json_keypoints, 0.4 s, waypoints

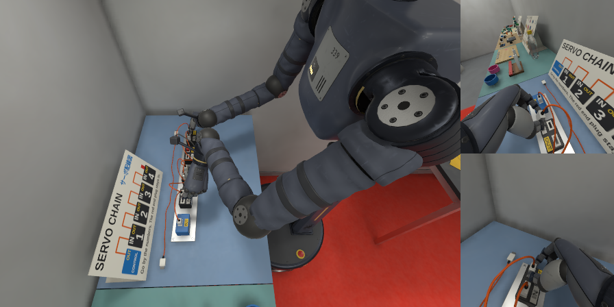R 500 -267 797, 42 -1 -91, 1 -100 1, 5, tips 19 32 124, 17 59 126, 6 45 63, -10 43 56, -22 42 50. L 488 92 852, 41 0 -91, 0 -100 0, 6, tips 16 -32 124, 16 -61 126, 6 -45 64, -10 -42 57, -22 -41 52. Base. Camera 349 437 1560, -3 -59 -81, -100 3 2
{"right": {"points": [449.9, -266.1, 905.7, 499.9, -254.6, 796.5, 500.0, -279.4, 796.8], "thumb": [19.0, 32.2, 124.0], "index": [16.7, 59.3, 125.7], "middle": [6.4, 44.8, 63.0], "ring": [-10.1, 42.6, 56.0], "little": [-21.9, 41.7, 50.5]}, "left": {"points": [438.8, 91.5, 962.0, 487.5, 78.5, 852.3, 487.5, 104.8, 852.3], "thumb": [15.9, -31.5, 124.1], "index": [16.0, -61.0, 125.9], "middle": [6.2, -44.6, 64.5], "ring": [-10.2, -42.4, 57.0], "little": [-21.6, -41.2, 51.9]}, "base": [0.0, 0.0, 0.000]}

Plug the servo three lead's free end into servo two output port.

{"right": {"points": [449.4, -265.8, 895.2, 497.9, -256.5, 785.4, 497.9, -276.5, 785.5], "thumb": [19.6, 62.5, 111.3], "index": [21.6, 28.0, 109.7], "middle": [6.4, 44.8, 62.9], "ring": [-10.3, 42.8, 55.9], "little": [-21.5, 41.8, 50.3]}, "left": {"points": [439.6, 91.2, 961.9, 488.3, 81.4, 852.1, 488.3, 101.4, 852.2], "thumb": [16.9, -39.6, 122.0], "index": [17.2, -51.7, 123.1], "middle": [6.1, -44.7, 64.3], "ring": [-10.5, -42.2, 56.1], "little": [-21.8, -41.0, 52.0]}}
